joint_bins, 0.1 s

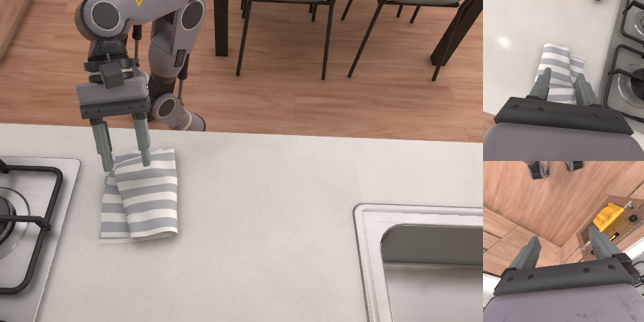R joints 113 7 -79 92 -66 102 -90, 341 12 605, 0 0 -100, 0 100 0, 94. L joints 47 89 -47 92 50 -70 -113, 441 673 468, 38 57 -73, 84 -55 0, 48. Torso joints 375. Camera 533 1007 972, -38 -36 -85, -73 69 3

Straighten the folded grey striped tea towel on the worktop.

128 128 128 128 128 128 128 255 129 126 128 126 128 127 126 130 128
